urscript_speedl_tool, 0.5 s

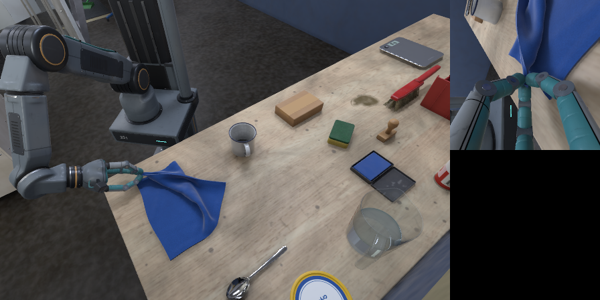R -306 618 443, 80 48 36, -44 88 -19, 2, tips 0 -8 147, 8 5 147, -9 5 148. Camera 662, -5 76 65, 100 6 0

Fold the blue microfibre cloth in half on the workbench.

speedl(in_tool([0.000, 0.011, -0.001, 0.03, -0.01, 0.00]), a=5)
rq_move(236)
set_thumb([0.000, 0.000, 0.000])
set_index([0.000, 0.000, 0.000])
set_middle([0.000, 0.000, 0.000])
